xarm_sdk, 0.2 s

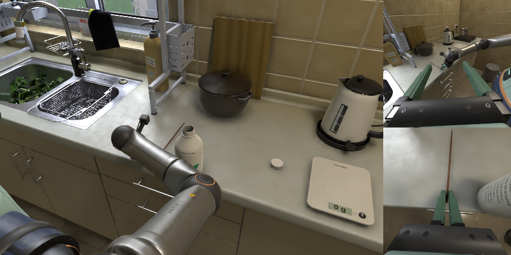R 569 21 15, 59 0 -81, 0 -100 0, 7. L 304 249 320, 62 -75 -24, -76 -65 5, 80. Camera -5 -370 666, 72 32 -61, 40 -92 -1
right.set_servo_cartesian([569.0, 20.7, 14.7, -179.9, -36.1, -0.2])
right.set_gripper_position(77)
left.set_servo_cartesian([304.0, 248.6, 320.1, 167.3, -75.8, -37.4])
left.set_gripper_position(850)

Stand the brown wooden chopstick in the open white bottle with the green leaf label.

right.set_servo_cartesian([569.0, 20.9, 14.7, -179.9, -36.1, -0.2])
right.set_gripper_position(3)
